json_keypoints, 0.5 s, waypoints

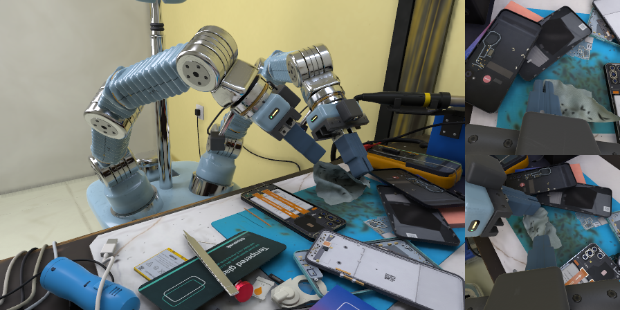R 699 -51 847, 41 65 -64, 89 -44 12, 0. L 730 39 809, 70 -7 -71, -11 -99 0, 2. Camera 1040 -453 1031, -76 54 -35, 57 82 2
{"right": {"points": [649.8, -128.4, 923.8, 689.9, -46.3, 845.3, 707.7, -55.1, 847.8]}, "left": {"points": [645.4, 48.2, 894.4, 728.5, 28.6, 809.4, 730.8, 50.2, 809.5]}}

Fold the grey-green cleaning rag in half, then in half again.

{"right": {"points": [650.0, -128.4, 923.6, 689.8, -46.2, 845.1, 708.0, -55.1, 847.6]}, "left": {"points": [645.5, 48.3, 894.4, 728.7, 29.4, 809.4, 730.8, 49.6, 809.4]}}
